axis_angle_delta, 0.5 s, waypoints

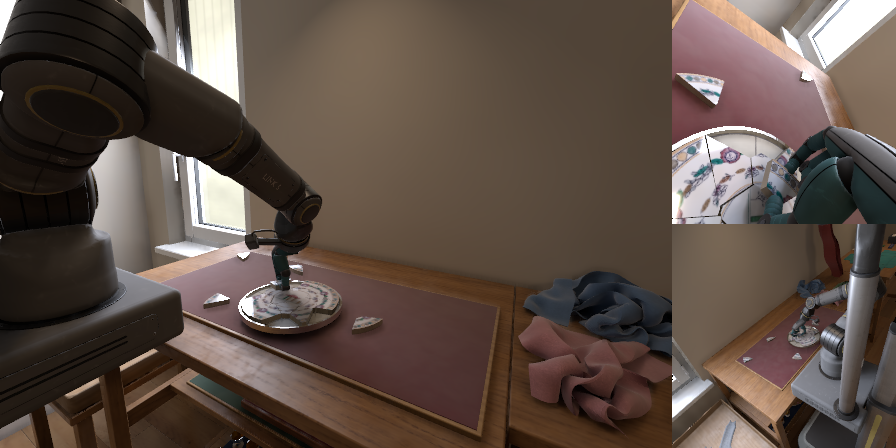R 363 -142 828, -3 -3 -100, 64 76 -4, 14, tips 14 20 90, 14 58 91, 5 37 53. Base. Camera -101 -534 1096, 85 49 -22, 50 -87 1

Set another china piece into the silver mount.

position: 1.5 5.1 -0.6; rotation: 0.02 0.01 1.00 21.0; gripper: 0.0; thumb: 0.0 0.6 -0.2; index: 0.1 -0.5 -0.2; middle: 0.0 0.0 0.1
